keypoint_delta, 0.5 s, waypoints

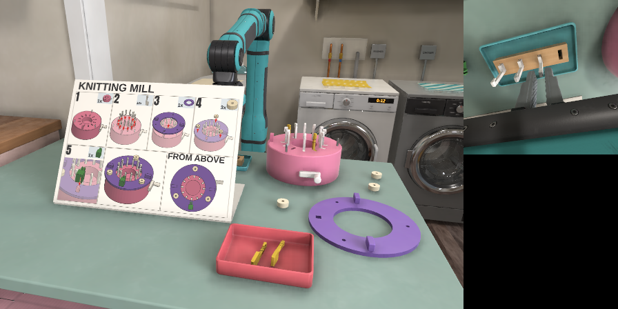R -17 309 977, 0 100 0, 98 0 -21, 14. Camera 399, 0 35 94, 100 -1 0

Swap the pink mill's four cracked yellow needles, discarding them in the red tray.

R500513500499499501499499501
